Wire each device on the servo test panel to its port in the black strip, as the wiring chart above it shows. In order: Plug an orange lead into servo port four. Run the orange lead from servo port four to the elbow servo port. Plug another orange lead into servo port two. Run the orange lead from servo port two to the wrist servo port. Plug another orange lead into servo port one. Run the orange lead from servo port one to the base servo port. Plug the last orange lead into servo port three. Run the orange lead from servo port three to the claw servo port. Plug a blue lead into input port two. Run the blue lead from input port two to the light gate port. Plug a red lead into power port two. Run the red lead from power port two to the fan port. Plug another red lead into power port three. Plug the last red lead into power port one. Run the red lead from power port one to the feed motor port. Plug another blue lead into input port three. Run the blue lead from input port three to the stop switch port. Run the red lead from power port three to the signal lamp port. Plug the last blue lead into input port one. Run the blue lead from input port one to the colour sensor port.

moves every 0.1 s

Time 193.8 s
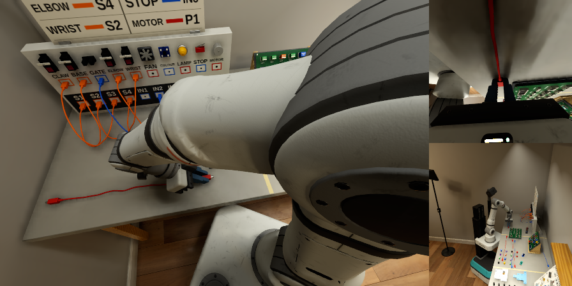C555 R492623303561579510482501598012e520516266 E521556

R500475505501497501500
R501460511500492501500
R502454517500487501500
R502456523500483501500
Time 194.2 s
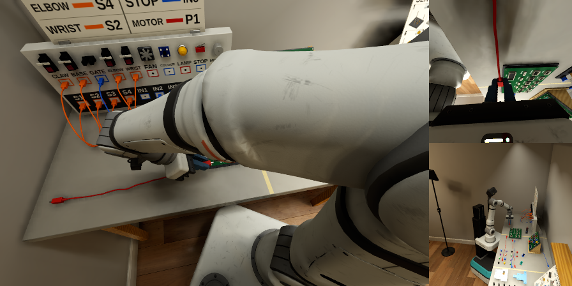C555 R493609307557580516472500596012e529513261 E521556

R503464526500481501500
R502474528499480500500
R503480529500480500500
R504485528500480500500
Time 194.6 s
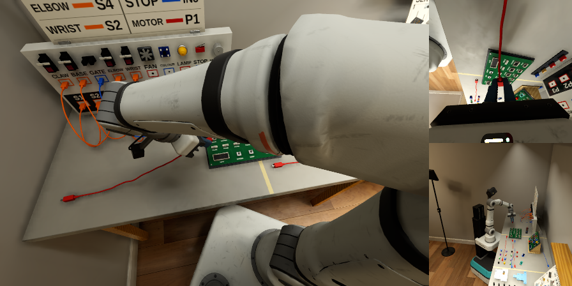C555 R493597318550581530447501585012e537512257 E521556

R504489527500480500500
R504493527500480500500
R504496526501480499500
R504498525501480499500
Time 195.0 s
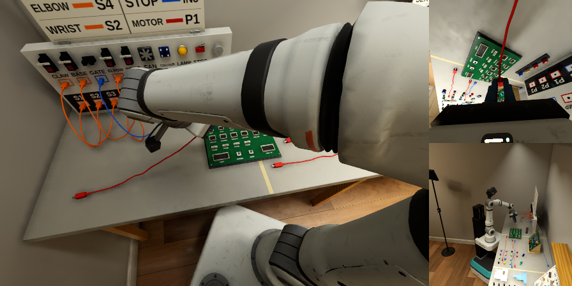C555 R495594331538581545423501564012e542512255 E521556

R504501525501480500500
R504502525501480500500
R504504525501480500500
R503506526501480500500
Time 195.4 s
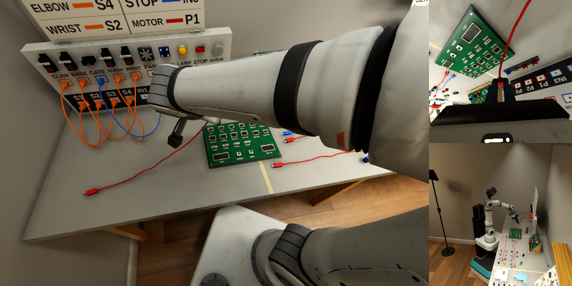C555 R497595341524581554408501540012e546511252 E521556

R502507528501480500500
R500508530501480500500
R497510532501480500500
R495512536501480500500
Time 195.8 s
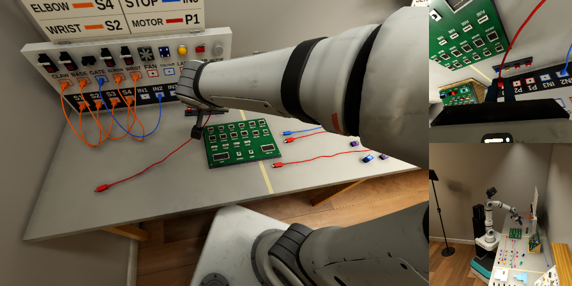C555 R496599354508580559401501512012e545511253 E521556

R492514539501480500500
R487517544501481500500
R483519546501483500500
R484518542501488500500
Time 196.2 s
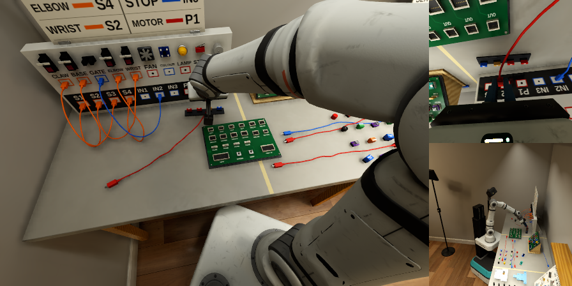C555 R491606371492580560401501486012e538513265 E521556

R489514534501492501500
R493510524
R496508516
R497504508500499500500
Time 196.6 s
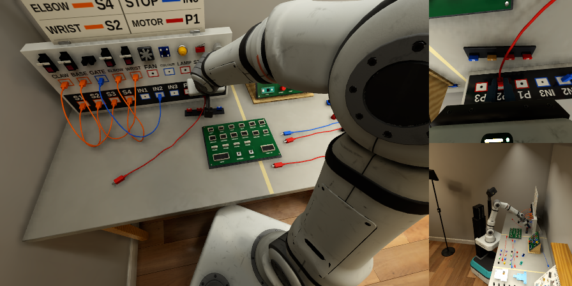C555 R488610380489579560402500481012e533515275 E521556

hold
R500500500500500500500
hold
hold
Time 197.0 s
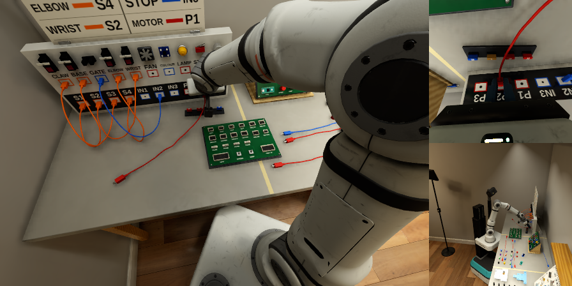C555 R488610381488579560402500481012e533515276 E521556

R500500500
R500501502
R499502504500501500500
R499502506
R499500506
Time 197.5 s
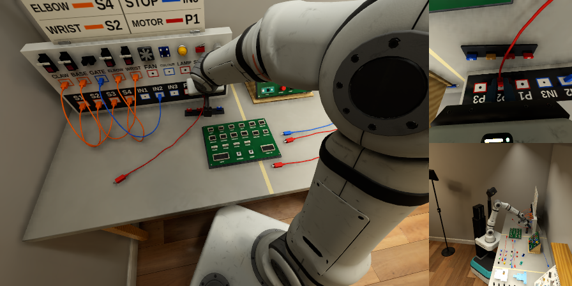C555 R488611382489579560402500482012e532516277 E521556

R499500506
R499500507
R499500508
R499500509501500500500
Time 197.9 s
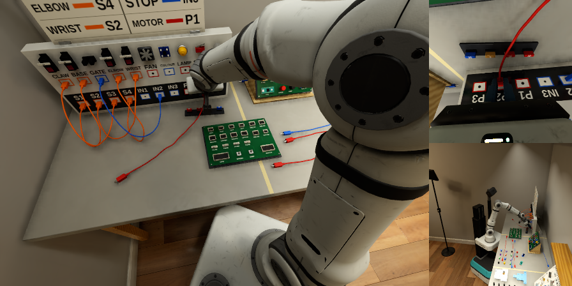C555 R487611383489580559402500482012e531516279 E521556

R498500511
R498500512
R500500501500500500500
R500500501501500500500
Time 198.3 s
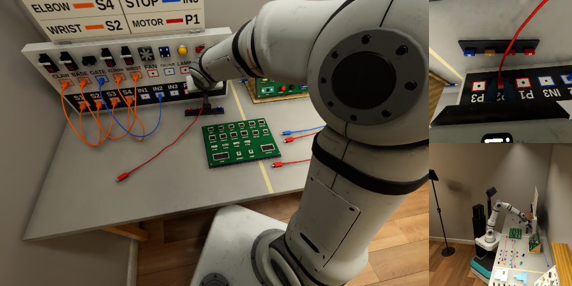C555 R487611384490580559402501482012e531516280 E521556

hold
hold
hold
hold
R500500501500500500510
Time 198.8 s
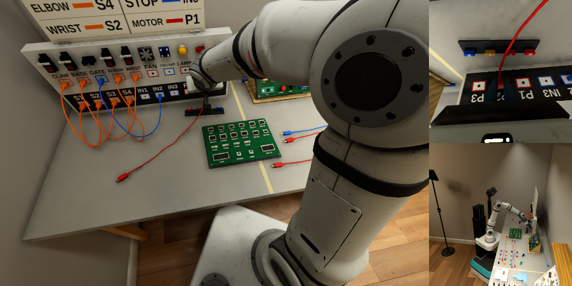C555 R487611384490580560402501482012e531516279 E521556

R500500501501500500500
hold
hold
hold
hold
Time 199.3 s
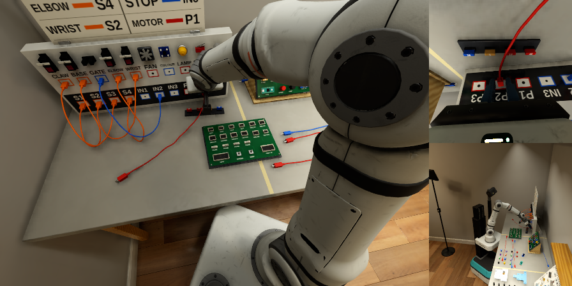C555 R487611385490579560402501482022e531516279 E521556

R501489492
R501479483500499500500
R498468472500494500500
R494466465499488500500
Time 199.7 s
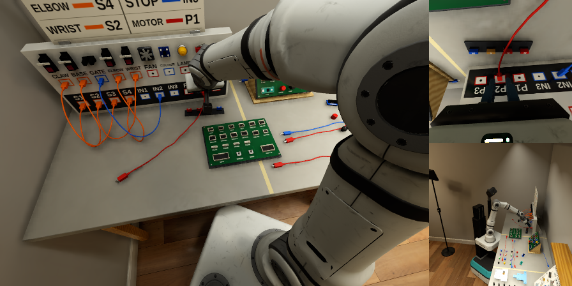C555 R487606380489579560402501481022e535514272 E521556

R489467462499483500500
R486471463500481500500
R484476466500480500500
R484478467499480500500
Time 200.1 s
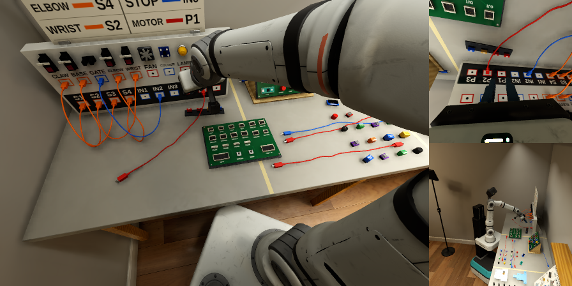C555 R482592364473579555411501455022e543512257 E521556

R484479469499480500500
R483481470499480499500
R483482470499480499500
R483483471499480500500
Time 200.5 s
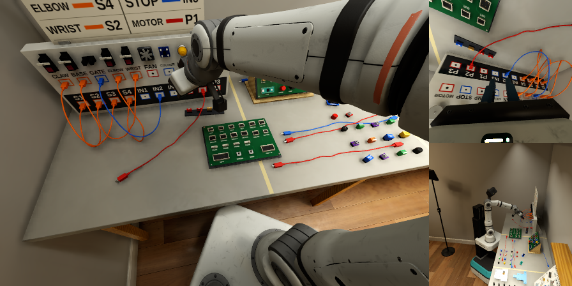C555 R476584351460580545426501432022e547512249 E521556

R483483472500480500500
R483485473500480500500
R483486473499480500500
R483488474499480500500
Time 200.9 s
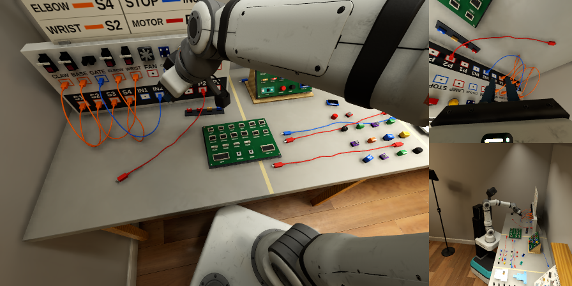C555 R469577340449580532448501414022e550512246 E521556

R482490476500480500500
R481492477500480501500
R481494478499480501500
R481496479499480500500
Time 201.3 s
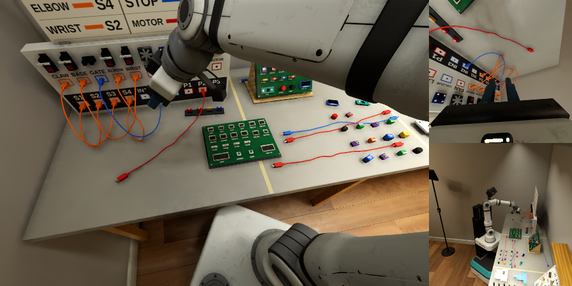C555 R462574331442580518471501404022e550512247 E521556

R480499481500480500500
R480502482500480501500
R480505484499481501500
R480507484499481501500
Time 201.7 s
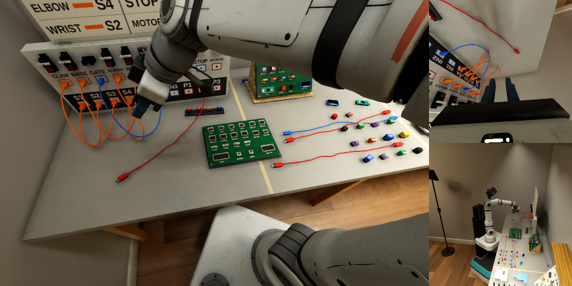C555 R453574322439579499502500400022e546511252 E521556

R480511484499480501500
R481514484500480501500
R482519485500480500500
R482523486500481500500
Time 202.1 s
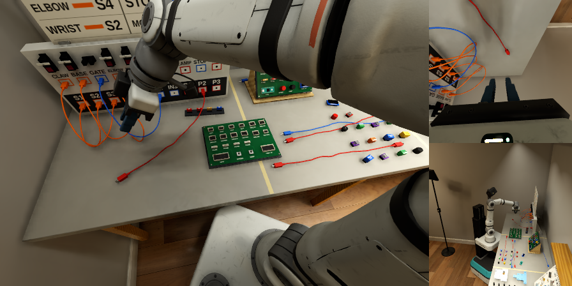C555 R445580316441579482530500405022e540512259 E521556

R483528487499481500500
R484533487499480501500
R485539487500481501500
R486544488500482500500
